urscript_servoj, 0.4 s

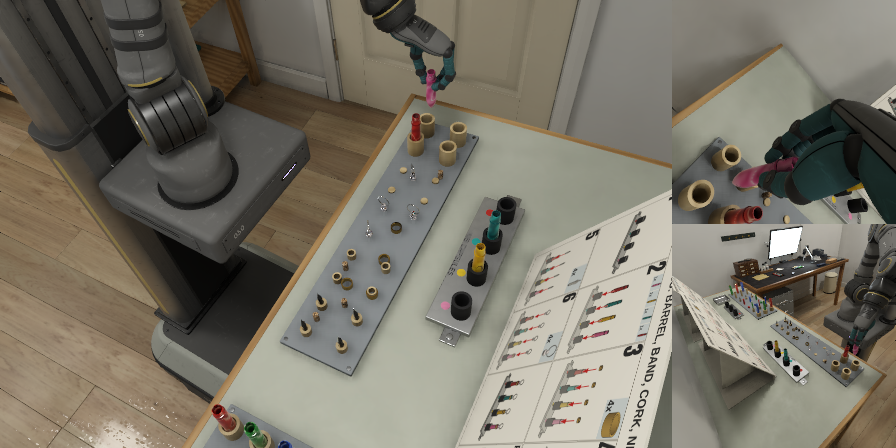R joints 25 -6 65 112 -24 43 51, 404 243 996, 0 0 -100, 100 7 0, 7, tips 13 28 105, 20 47 105, 5 48 106. Torso joints 471. Base. Camera 731 -416 1636, -39 45 -80, 84 53 -12
servoj([0.4414, -0.1091, 1.1325, 1.9508, -0.4113, 0.7479, 0.8841])
rq_move(233)
set_thumb([0.013, 0.028, 0.105])
set_index([0.020, 0.047, 0.105])
set_middle([0.005, 0.048, 0.106])
set_torso([0.471])
set_base([0.000, 0.000, 0.0000])

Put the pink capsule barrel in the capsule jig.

servoj([0.4664, -0.0899, 0.8398, 1.8859, -0.2054, 0.7103, 0.4494])
rq_move(255)
set_thumb([0.013, 0.043, 0.100])
set_index([0.018, 0.041, 0.103])
set_middle([0.004, 0.040, 0.102])
